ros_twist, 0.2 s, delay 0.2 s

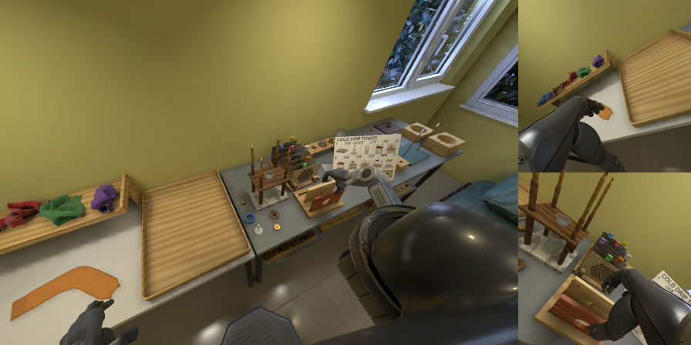R 437 -583 211, 10 0 -99, 99 -7 10, 66, tips 15 6 125, 24 88 126, 6 87 126, -10 40 66, -21 39 59. L 298 295 254, 12 4 -99, -95 -28 -13, 96, tips 15 12 123, 21 -106 124, 4 -106 125, -13 -107 122, -28 -104 102. Base. Head -26 46. Camera 104 -38 863, 63 -30 -72, -44 -90 0

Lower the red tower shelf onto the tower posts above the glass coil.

right_twist: {linear: {x: 0.002, y: 0.000, z: -0.010}, angular: {x: 0.00, y: 0.00, z: 0.00}}
right_gripper: {position: 0.066}
right_thumb: {thumb_x: 0.000, thumb_y: 0.000, thumb_z: 0.000}
right_index: {index_x: 0.000, index_y: 0.000, index_z: 0.000}
right_middle: {middle_x: 0.000, middle_y: 0.000, middle_z: 0.000}
right_ring: {ring_x: 0.000, ring_y: 0.000, ring_z: 0.000}
right_little: {little_x: 0.000, little_y: 0.000, little_z: 0.000}
left_twist: {linear: {x: 0.000, y: 0.000, z: 0.000}, angular: {x: 0.00, y: 0.00, z: 0.00}}
left_gripper: {position: 0.096}
left_thumb: {thumb_x: 0.000, thumb_y: 0.000, thumb_z: 0.000}
left_index: {index_x: 0.000, index_y: 0.000, index_z: 0.000}
left_middle: {middle_x: 0.000, middle_y: 0.000, middle_z: 0.000}
left_ring: {ring_x: 0.000, ring_y: 0.000, ring_z: 0.000}
left_little: {little_x: 0.000, little_y: 0.000, little_z: 0.000}
cmd_vel: {linear: {x: 0.000, y: 0.000}, angular: {z: 0.00}}
head: {pan: 0.00, tilt: 0.00}
